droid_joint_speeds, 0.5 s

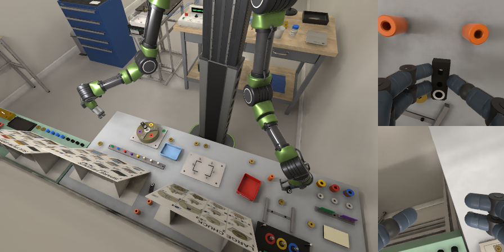R joints 33 17 69 -37 -70 -109, 486 -553 952, 0 0 -100, 9 100 0, 50, tips 0 -34 131, 12 33 132, -12 33 132. L joints 46 8 74 -40 -71 -100, 346 590 909, 1 0 -100, -45 89 0, 15, tips 0 15 144, 12 -17 146, -12 -17 146. Torso joints 841. Base. Camera 798 337 1808, -48 -32 -81, -50 86 -4

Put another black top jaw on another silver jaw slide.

[0.00, 0.00, 0.00, 0.00, 0.00, 0.00, 0.60, 0.000, 0.000, 0.000, 0.000, 0.000, 0.000, 0.000, 0.000, 0.000, -0.40, -0.13, 0.27, 0.00, -0.18, 0.00, 1.00, 0.000, 0.000, 0.000, 0.000, 0.000, 0.000, 0.000, 0.000, 0.000, 0.000, 0.000, 0.000, 0.000]
